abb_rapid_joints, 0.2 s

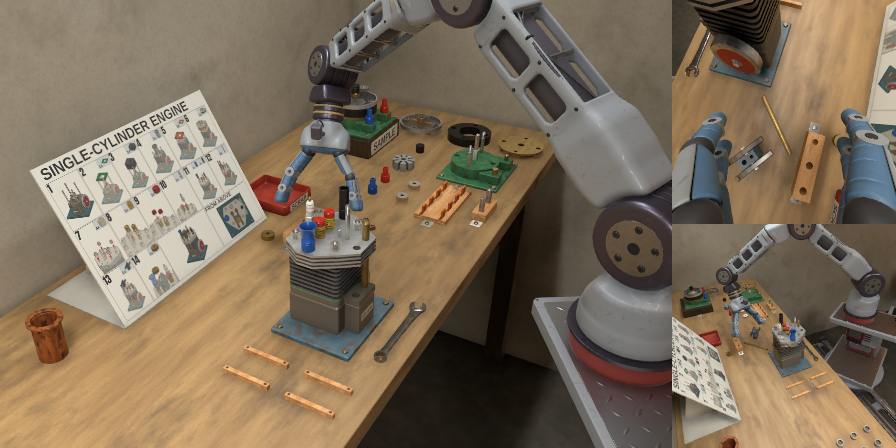R joints 52 47 82 24 71 -49, 722 -401 117, 13 47 -87, 96 -26 1, 126, tips 18 -73 148, 18 73 148, -18 73 148, -18 -74 148. Torso joints 399. Base. Camera 755 753 761, -5 -85 -52, -100 6 0
MoveAbsJ [52.2,46.9,81.5,24.4,71.4,-49.0], vmax, fine, tool0;
g_MoveTo 126.1;
Set_thumb [18.4,-72.9,147.5];
Set_index [18.4,72.7,147.7];
Set_middle [-18.4,73.0,147.6];
Set_ring [-18.4,-73.6,147.5];
Set_torso [398.9];
Set_base [0.0,0.0,0.0];

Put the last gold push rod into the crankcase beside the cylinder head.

MoveAbsJ [51.8,46.7,81.9,23.8,70.9,-49.2], vmax, fine, tool0;
Set_thumb [18.4,-70.8,146.5];
Set_index [18.4,71.4,146.8];
Set_middle [-18.4,71.3,146.7];
Set_ring [-18.4,-71.5,146.6];
